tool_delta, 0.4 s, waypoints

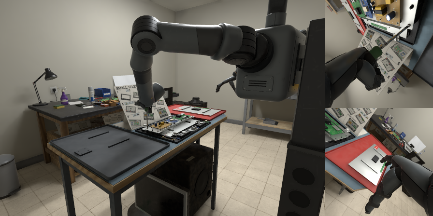R 504 186 1373, 0 100 0, -83 0 55, 96, tips 17 -26 116, 31 121 114, 6 122 115, -20 122 111. L -149 199 1003, -87 22 45, -50 -31 -81, 0, tips 23 -35 94, 25 -44 67, 6 -40 66, -13 -38 59. Base. Camera 370, 0 22 98, 100 1 0

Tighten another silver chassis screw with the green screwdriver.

R500501500t500497498i500500501m500500500r500500500 L495472490546484511500t500499500i500499496m500498495r500499500 B500500500
